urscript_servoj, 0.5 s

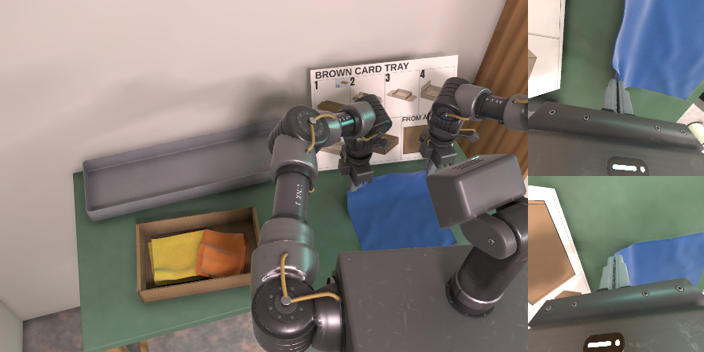R joints 93 13 -121 64 -64 16 42, 626 -198 62, -2 0 -100, -98 -21 2, 2. L joints 92 -4 -117 62 -66 15 -99, 583 28 64, -2 -1 -100, -98 -21 2, 2. Torso joints 801. Base. Camera -242 295 1203, 61 -2 -79, -6 -100 -2
servoj([1.6181, 0.2218, -2.1131, 1.1121, -1.1184, 0.2807, 0.7303]) # right
rq_move(251) # right
servoj([1.5973, -0.0782, -2.0436, 1.0885, -1.1552, 0.2561, -1.7235]) # left
rq_move(250) # left
set_torso([0.801])
set_base([0.000, 0.000, 0.0000])

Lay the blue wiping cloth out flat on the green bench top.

servoj([1.6900, 0.3630, -2.0319, 1.4380, -1.1681, 0.1711, 0.8747]) # right
rq_move(255) # right
servoj([1.6577, -0.0118, -1.9470, 1.3735, -1.2107, 0.1585, -1.5364]) # left
rq_move(247) # left
